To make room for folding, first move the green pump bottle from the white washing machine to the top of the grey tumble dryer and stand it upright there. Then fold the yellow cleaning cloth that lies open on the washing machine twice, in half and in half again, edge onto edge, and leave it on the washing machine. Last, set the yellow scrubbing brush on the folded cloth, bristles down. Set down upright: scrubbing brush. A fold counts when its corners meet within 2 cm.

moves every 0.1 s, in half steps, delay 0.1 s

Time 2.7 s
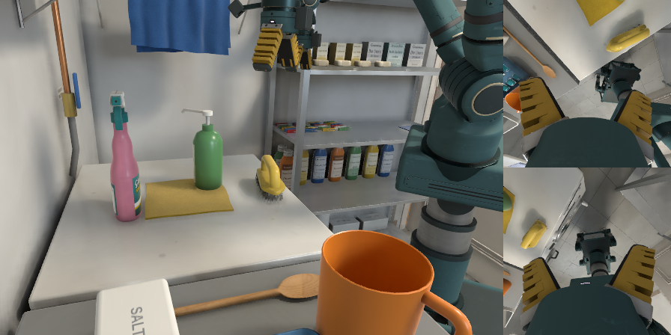C520 R535521518500600500546500589087e613444535 L511513418500600500546500589087e590437407

hold
L496506514501494506500
L489516533503486519494
L482524550504480529500
L479528562505476537497
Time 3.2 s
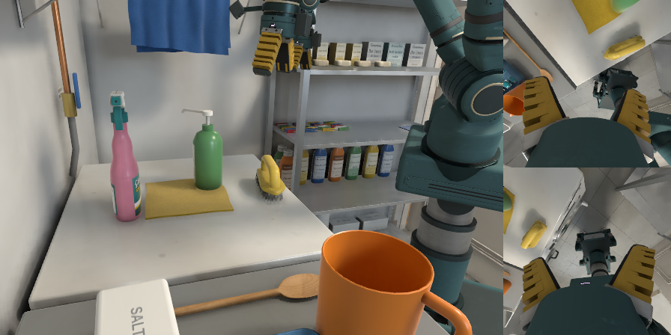C520 R535521518500600500546500589087e613444535 L509517425488599501537503593082e591436408

L478530567504472541500
L478530567506470541496
L478528563507474537500
L481526558505478533500
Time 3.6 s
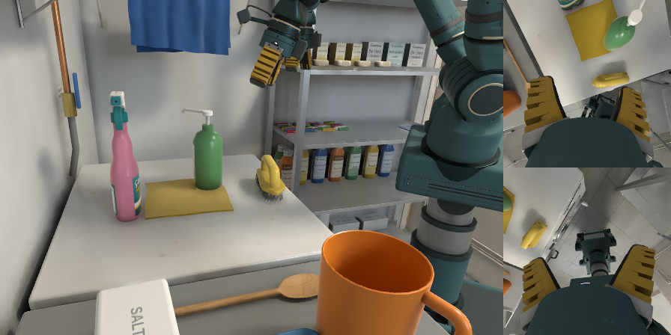C520 R535521518500600500546500589087e613444535 L504523439460592499515508599076e590436409

L484522550503480531496
L485522548504480529500
L485522548506480529500
L483522548506480529495
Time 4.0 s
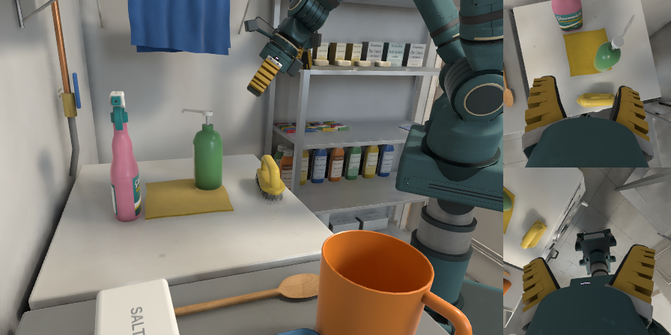C520 R535521518500600500546500589087e613444535 L501528450441581494499506600073e584437414

L482522552505478531500
L479526558505476535497
L469532558505476537500
L460538551505478533500
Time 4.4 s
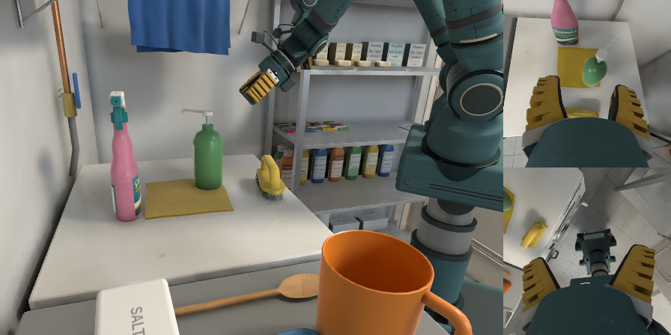C520 R535521518500600500546500589087e613444535 L496534461425565485481500598067e571442424

L457536530505484523500
L463530507
L477518494
L493506495500500502500
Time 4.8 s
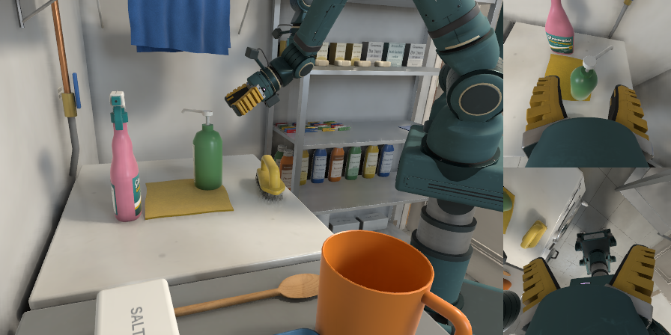C520 R535521518500600500546500589087e613444535 L488541465420557481474496597067e561449431

hold
L500500500
L498500500500500500497
L486510496500500498507
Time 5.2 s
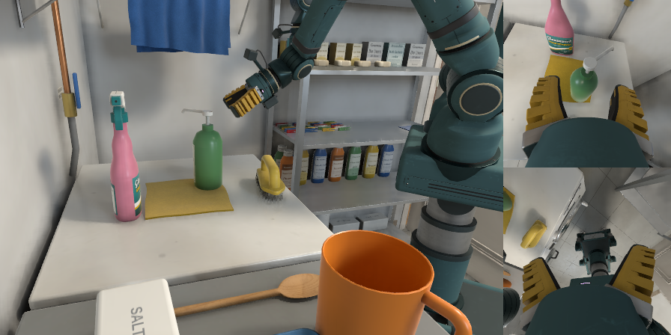C520 R535521518500600500546500589087e613444535 L488541465420556481474496597067e560449431

L469522491500500498505
L455532489
L449538488
L451536487
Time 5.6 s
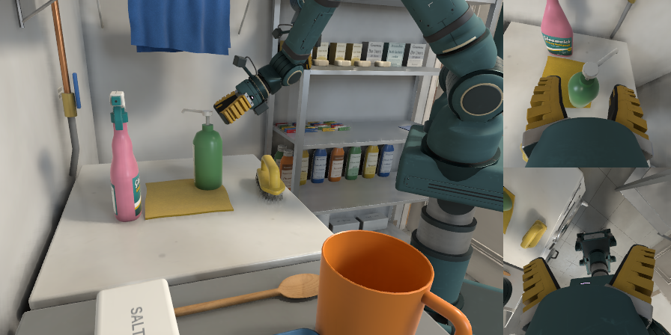C520 R535521518500600500546500589087e613444535 L479547463420557481474496597063e554454432

L457530490
L473518494
hold
hold
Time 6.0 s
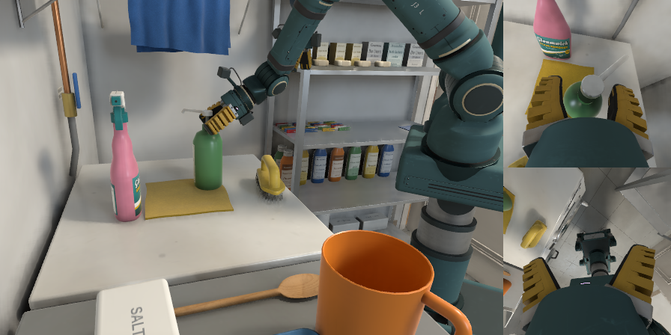C520 R535521518500600500546500589087e613444535 L473551461420557481474496597063e550458433

L502500500500500500490
L500500500
hold
hold
L500500500500500500460
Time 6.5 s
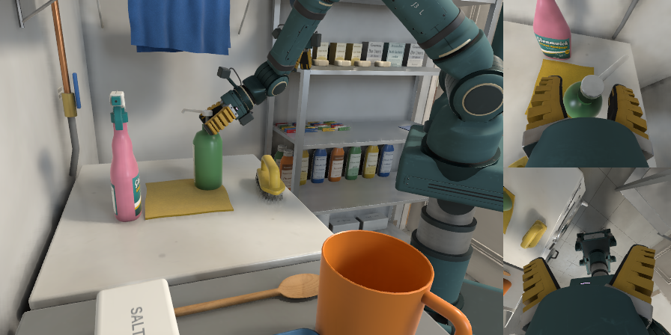C520 R535521518500600500546500589087e613444535 L473551461420557481474496597055e550458433

L500500500500500500460
L500500500500500500460
hold
hold
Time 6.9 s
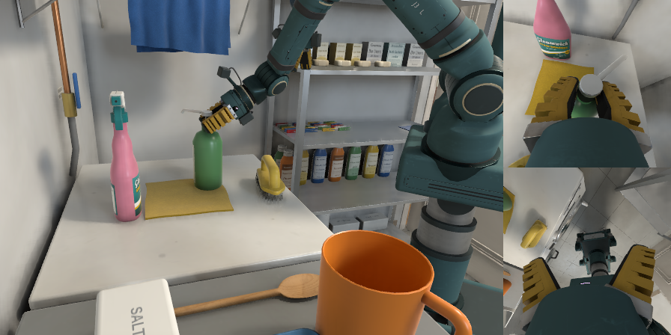C520 R535521518500600500546500589087e613444535 L473551461420557481474496597024e550458433

hold
L500482500
L504460501
L519440507498500500500
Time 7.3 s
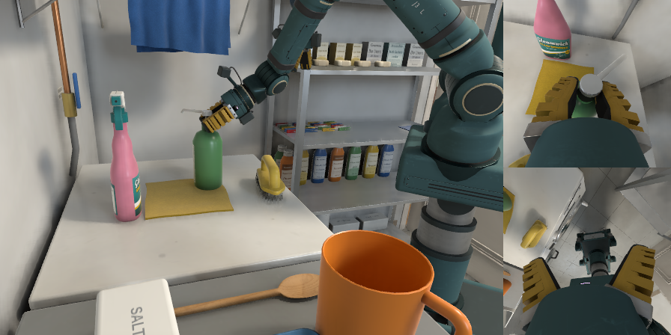C520 R535521518500600500546500589087e613444535 L473549461420557481474496597024e553456432

L536432514496500499500
L540444514496500499500
L531464511496500499500
L518482505
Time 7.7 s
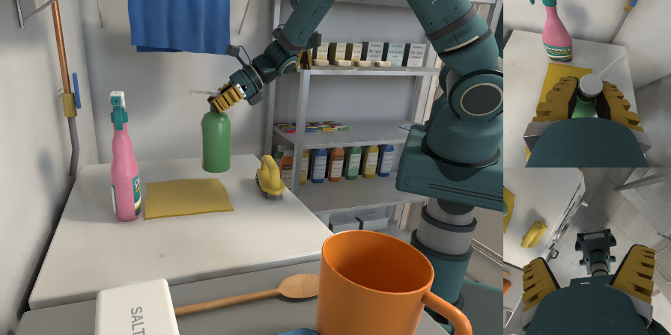C520 R535521518500600500546500589087e613444535 L480537464421558480475499597024e561449430

hold
hold
hold
L510496475502488498500
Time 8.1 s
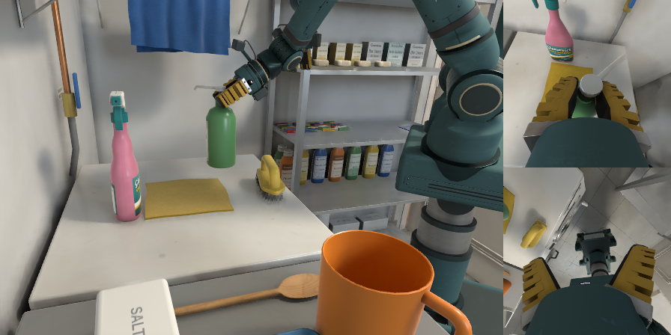C520 R535521518500600500546500589087e613444535 L481536464421558479475500597024e561448430

L520496444505476495500
L531496416505466491500
L540496395508456489500
L543496385508452487500
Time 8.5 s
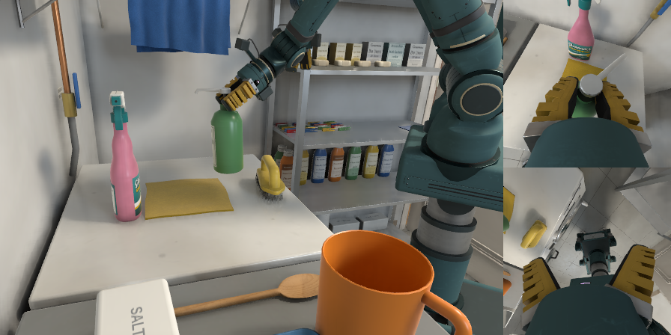C520 R535521518500600500546500589087e613444535 L487535447431563464452498588024e566445425

L546496380508450487500
L551496386507450491500
L560496386505448493500
L567494389503450492500
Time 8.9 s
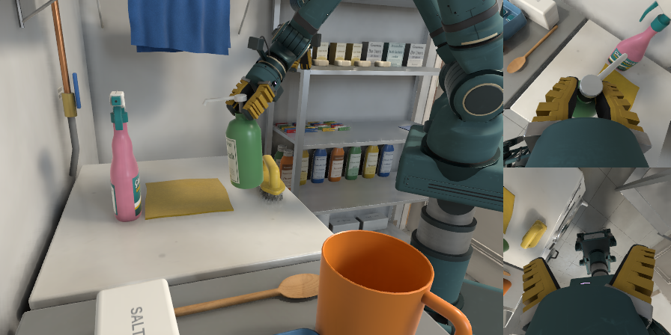C520 R535521518500600500546500589087e613444535 L498535422454570446423498564024e573442417

L571494393499450494500
L578496396496450497500
L583496403492452499500
L589496408490454499500
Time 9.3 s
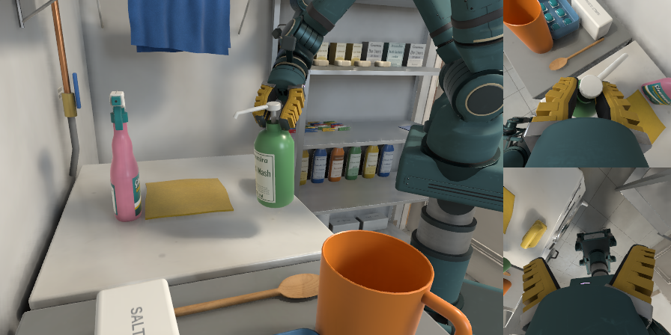C520 R535521518500600500546500589087e613444535 L514534399477570432405501533024e580439411

L593496409488454500500
L594496413488456502500
L593498417486456502500
L591506419486458500500
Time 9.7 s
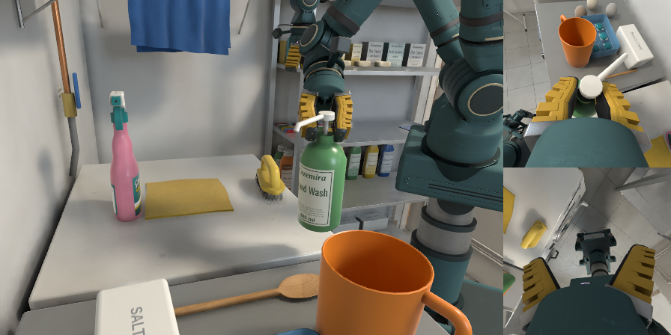C520 R535521518500600500546500589087e613444535 L534534380501563422400501500024e587438407

L584518426488460500500
L558544450492472501500
L532566472494484501500
L512566490
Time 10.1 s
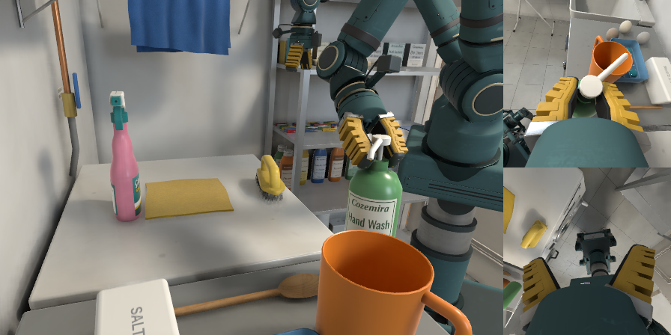C520 R535521518500600500546500589087e613444535 L548543368518557420402499478024e580441406

L504552499
L502526502
L502508502
hold
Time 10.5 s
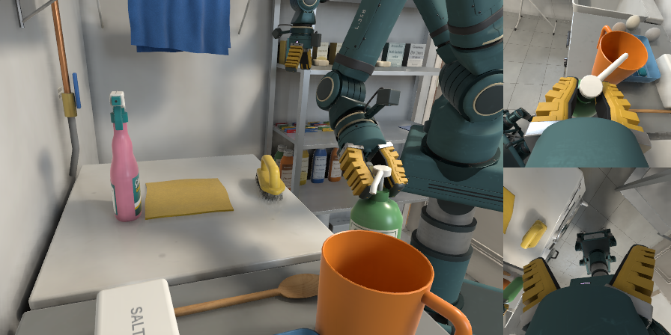C520 R535521518500600500546500589087e613444535 L548551368518557420403500478024e573445406

hold
hold
L500502500
L500506500
L500508502
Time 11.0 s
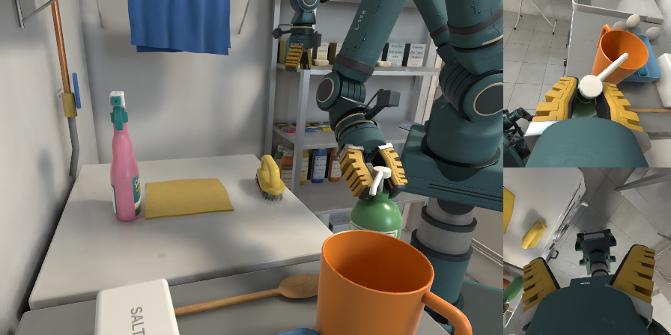C520 R535521518500600500546500589087e613444535 L548551368518557420403500478024e572445406

L500510502
L500498502
hold
hold
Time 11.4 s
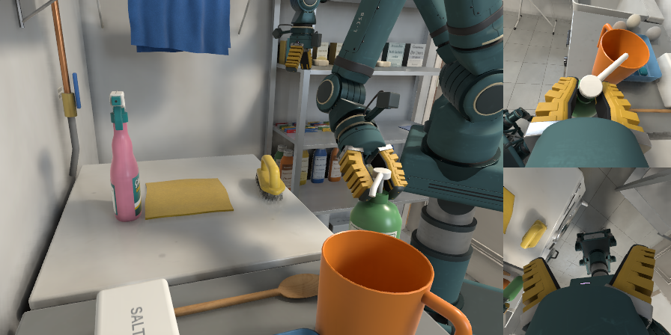C520 R535521518500600500546500589087e613444535 L548552368518557420403499478024e572446406

hold
hold
hold
L498500500500500500540
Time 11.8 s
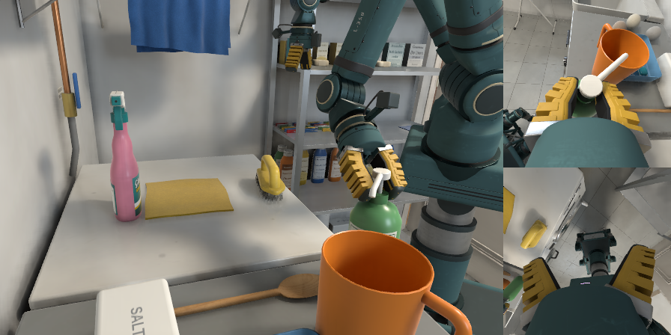C520 R535521518500600500546500589087e613444535 L548552368518557420403500478024e572446406

L500500500500500500540
L500500500500500500540
L500500500500500500540
L500500502500500500530
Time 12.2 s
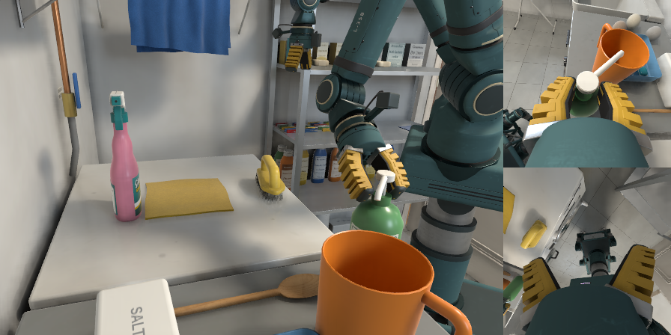C520 R535521518500600500546500589087e613444535 L548552368518558420403500478056e572446406

hold
L500500500
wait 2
L495484521
L487470545500502498500
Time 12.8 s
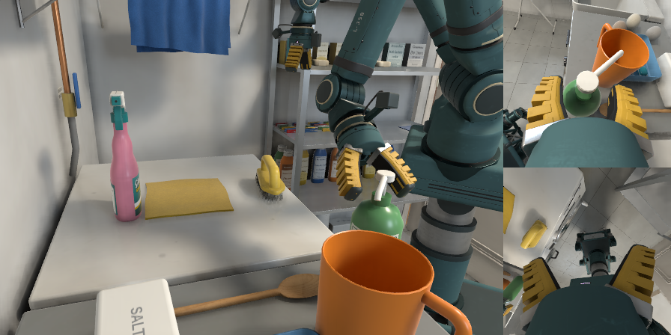C520 R535521518500600500546500589087e613444535 L548551368518557420403500477062e573445407

L471462571507506495500
L451468582516514490500
L426498578527526482500
L407528567538538475500
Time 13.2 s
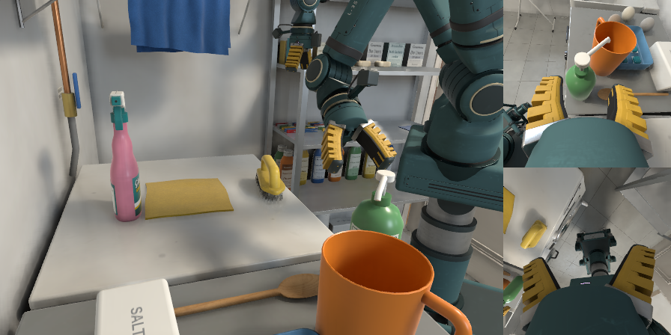C520 R535521518500600500546500589087e613444535 L540544384515563424401506486062e575442410

L396544561544544474500
L396546559544546474500
L398546558544546476500
L396548559544548478500
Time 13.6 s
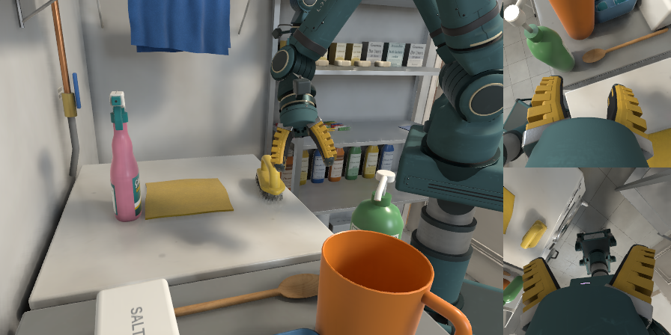C520 R535521518500600500546500589087e613444535 L518553397508582443406525523062e564449412

L396548557543552484500
L394548557542554488500e448556480
L396546557540556492500e447564474
L396548557539556494500
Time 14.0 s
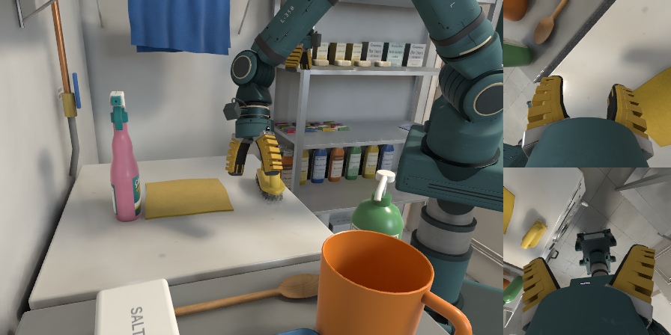C520 R535521518500600500546500589087e613444535 L496564411502595469426522564062e552461410

L399546556539556498500
L401548554540556500500
L414556546534548501500
L430564538528540500500
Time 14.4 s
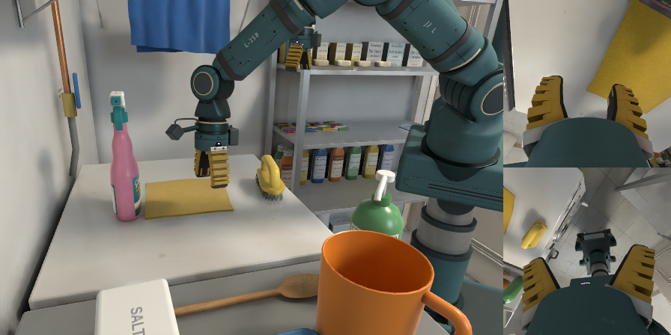C520 R535521518500600500546500589087e613444535 L474574423498600498459502591062e541480405

L461562520516522500500
L485552506
L498530498502500502500
L502512498
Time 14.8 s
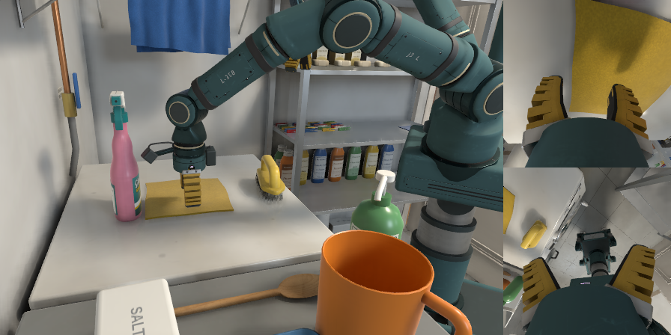C520 R535521518500600500546500589087e613444535 L467585427499600508473492596062e536492405

hold
hold
L500510502
L499520504
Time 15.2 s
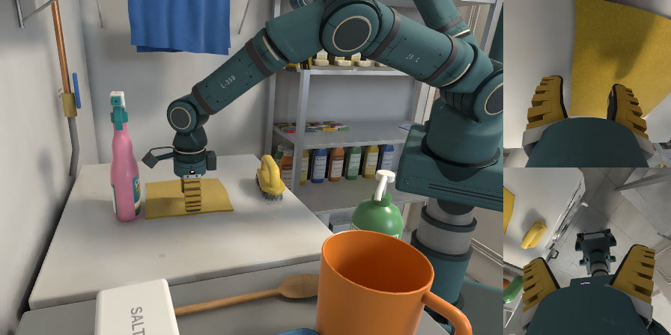C520 R535521518500600500546500589087e613444535 L467586427498600508472492596062e536492405

L497522504500498502500
L499518504
L502510502
L500504500
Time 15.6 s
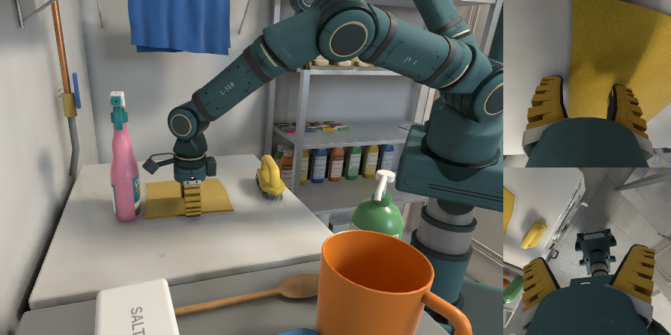C520 R535521518500600500546500589087e613444535 L467591428498600508472492596062e535494406

hold
hold
hold
L500502502
L500506502
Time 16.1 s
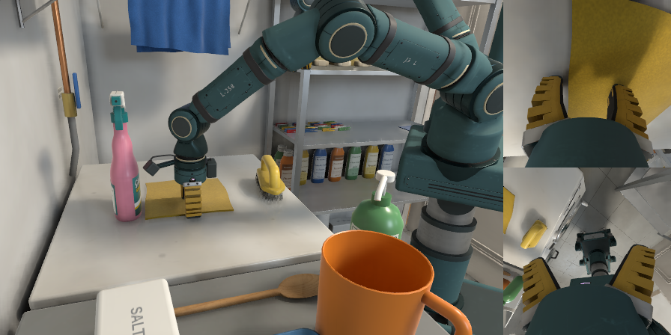C520 R535521518500600500546500589087e613444535 L467591428497600508472492596062e535494406

L500508500
L500506500500500500489
hold
L500506500502500500480
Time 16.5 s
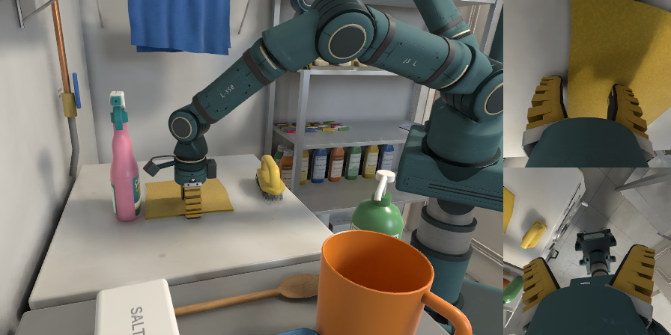C520 R535521518500600500546500589087e613444535 L467591428498600507472492596061e535494406

L500506500504500501500
L499510506506500501487
L499508506508500503500
L499508510512502504490
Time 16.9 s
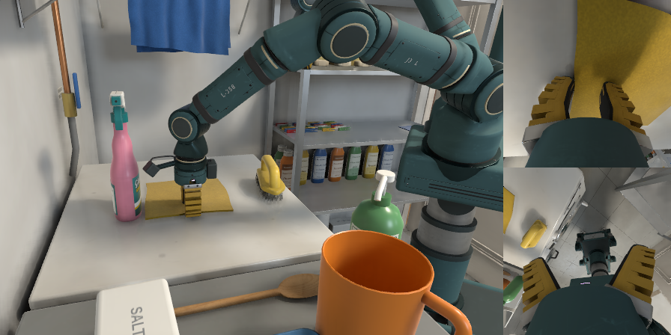C520 R535521518500600500546500589087e613444535 L467591427497600509471490595039e535494405

L499508508514500504490
L499508506514500504490
L499508506516500504488
L499506504519500505488
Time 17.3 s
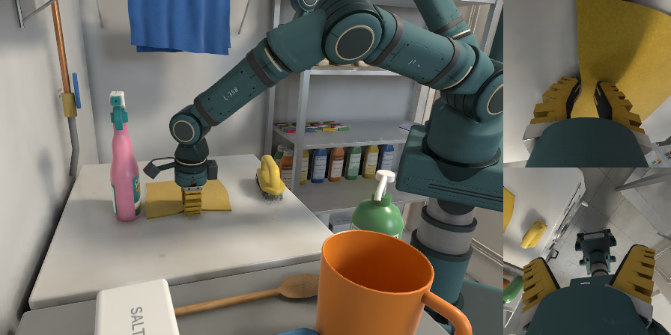C520 R535521518500600500546500589087e613444535 L467591427494598517472482594020e537495400

L499506504521500505500
L500506502519500507495
L500508502512500504489
hold
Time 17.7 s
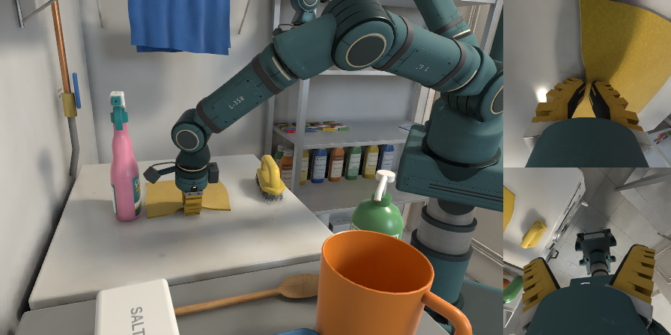C520 R535521518500600500546500589087e613444535 L467591427491596528473470592000e539497395

L499506506
L499504504
hold
hold
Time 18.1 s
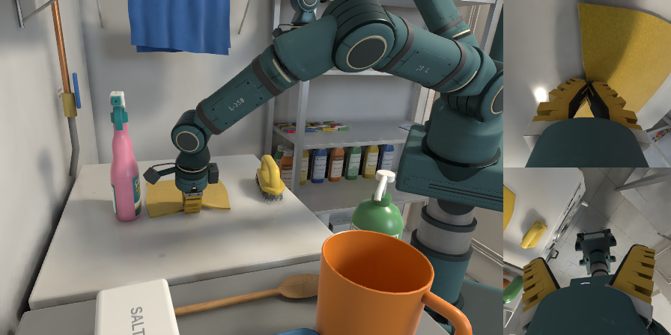C520 R535521518500600500546500589087e613444535 L467591427491595529473470591000e539497394

hold
hold
hold
L500492502496500499500
L501482504494500499500
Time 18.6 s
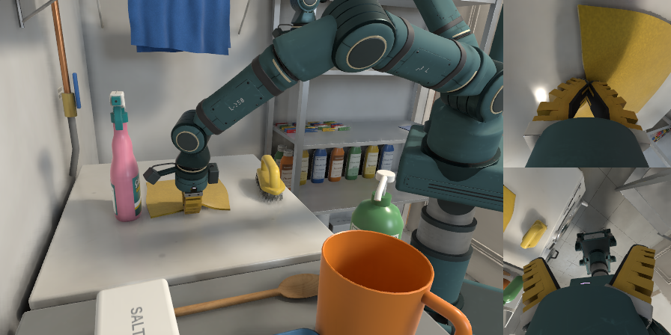C520 R535521518500600500546500589087e613444535 L467590427492596528473471592000e539496395

L499476506494500499500
L500476502494500497500
L500486500494500497500
L500496500
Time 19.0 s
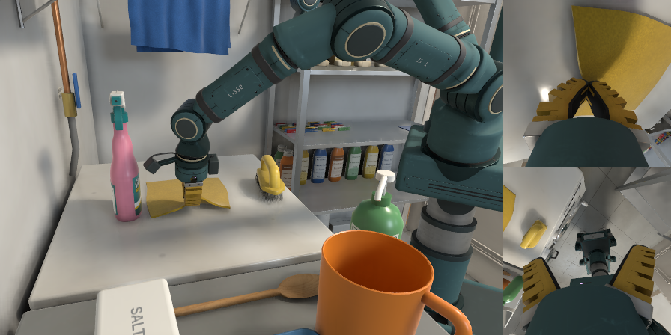C520 R535521518500600500546500589087e613444535 L467586428493597524472475593000e539492398

hold
hold
hold
L506494489
L514488474
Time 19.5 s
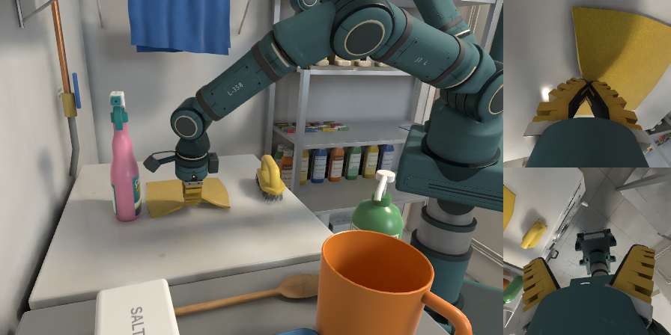C520 R535521518500600500546500589087e613444535 L468586427493597523472476593000e539492397

L520484459
L525484451500498500500
L531488442498496498500
L534492436496494497500
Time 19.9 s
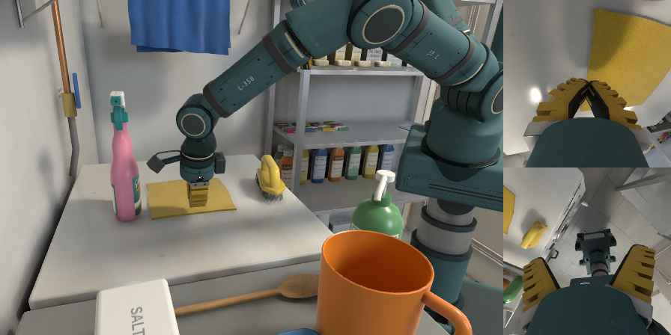C520 R535521518500600500546500589087e613444535 L473582417493597523471476593000e544486391

L536496433496494497500
L537498431496494497500
L537498431494492497500
L539500431494492497500e531484470
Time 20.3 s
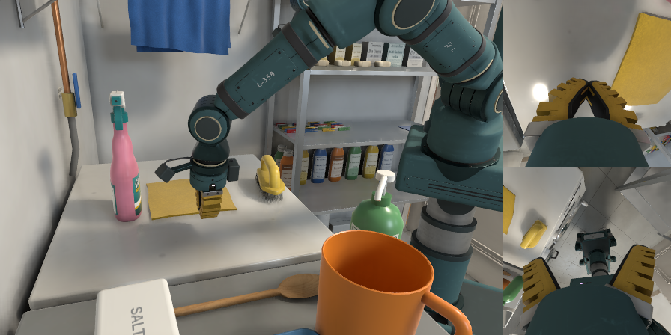C520 R535521518500600500546500589087e613444535 L481582402493598519465480592000e550482385

L537498431496494499500
L537498431496494497500
L536498433494492497500
L535500439494494497500
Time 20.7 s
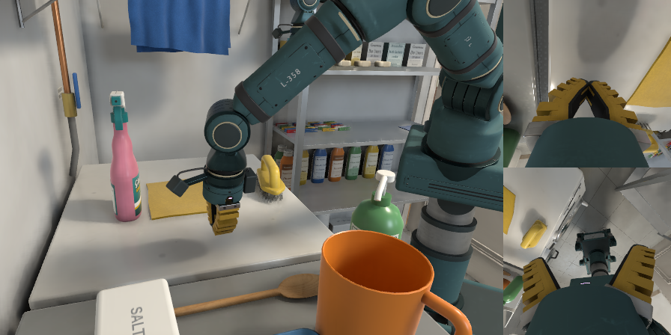C520 R535521518500600500546500589087e613444535 L489581387494599515460484590000e557479380

L528500446496494499500
L523500457
L511500477498498498500
hold
